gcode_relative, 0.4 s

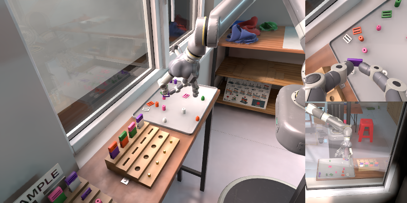R 546 56 131, 50 -6 -87, -59 -76 -29, 9, tips 0 -17 176, 30 114 165, 0 15 178, -30 114 165. Camera 271 692 552, 40 -72 -56, -90 -44 -8

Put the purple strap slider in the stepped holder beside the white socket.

G91 G1 X-1.1 Y38.6 Z-9.5 A-7.9 B-7.3 C7.3 S0.0
